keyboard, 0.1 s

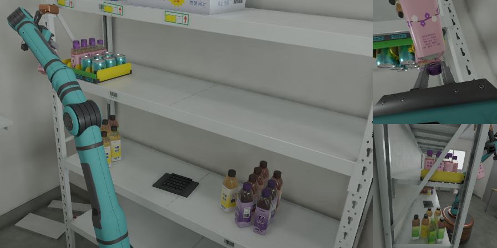R -620 379 1737, 30 62 73, -92 0 39, 30. Base. Camera 1043, 2 40 92, 100 -5 0

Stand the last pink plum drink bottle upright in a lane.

> r1 w2 i1 l1 x10
